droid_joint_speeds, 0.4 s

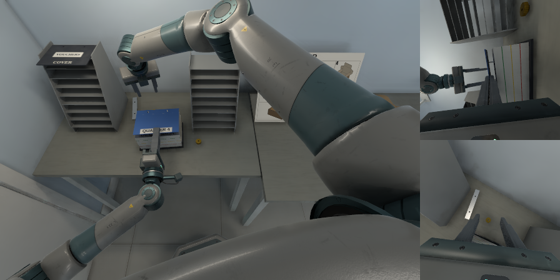R joints 91 -2 -120 54 -91 53 -121, 817 34 142, 37 2 -93, 6 -100 1, 61. L joints 19 26 -68 106 -63 -54 1, 612 34 111, 97 -23 0, 0 0 -100, 1. Torso joints 742. Base. Camera 124 -21 715, 53 -18 -83, -31 -95 0

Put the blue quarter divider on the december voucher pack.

[0.00, 0.00, 0.00, 0.00, 0.00, 0.00, 0.00, 0.52, -0.01, 0.00, 0.00, 0.00, 0.00, 0.00, 0.00, 0.88, 0.000, 0.000, 0.000, 0.000]
